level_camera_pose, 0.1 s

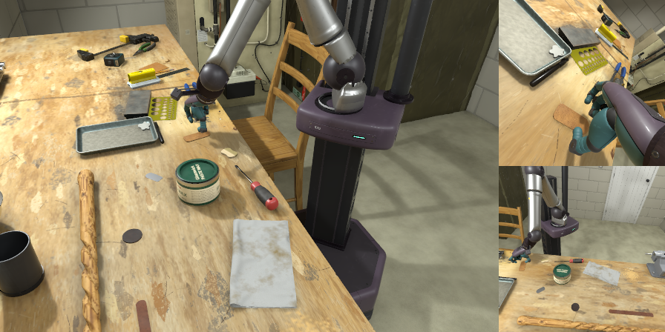R -163 608 1072, 0 100 0, -53 0 85, 31, tips 16 15 107, 16 78 107, 6 44 74, -10 40 66, -21 39 59. Camera 1439, 0 57 82, 100 -1 0
R459652518500600500447500585031t500500500i500500500m500500500r500500500l500500500

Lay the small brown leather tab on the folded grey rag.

R459657517500600500447500585031t499500500l501500499
